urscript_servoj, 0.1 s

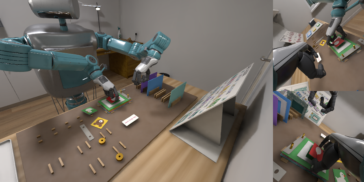R joints 112 10 -109 114 -137 80 -60, 513 39 840, 14 17 -98, 99 -3 14, 32, tips 16 15 110, 15 79 112, 6 45 63. L joints 92 22 -46 60 90 -95 -53, 626 136 941, 0 -1 -100, -3 100 -1, 16, tips 17 -25 106, 17 -69 107, 6 -44 74. Torso joints 175. Base. Camera 987 -276 1230, -59 62 -52, 71 70 4
servoj([1.9611, 0.1813, -1.8942, 1.9928, -2.3880, 1.3885, -1.0549]) # right
rq_move(171) # right
set_thumb([0.016, 0.015, 0.110]) # right
set_index([0.015, 0.079, 0.112]) # right
set_middle([0.006, 0.045, 0.063]) # right
servoj([1.6085, 0.3790, -0.8040, 1.0451, 1.5725, -1.6639, -0.9323]) # left
rq_move(213) # left
set_thumb([0.017, -0.025, 0.106]) # left
set_index([0.017, -0.069, 0.107]) # left
set_middle([0.006, -0.044, 0.074]) # left
set_torso([0.175])
set_base([0.000, 0.000, 0.0000])

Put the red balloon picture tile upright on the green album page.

servoj([1.9190, 0.2580, -1.8902, 2.0477, -2.4969, 1.3259, -0.9755]) # right
rq_move(212) # right
set_thumb([0.015, 0.019, 0.110]) # right
set_index([0.016, 0.073, 0.111]) # right
set_middle([0.006, 0.045, 0.062]) # right
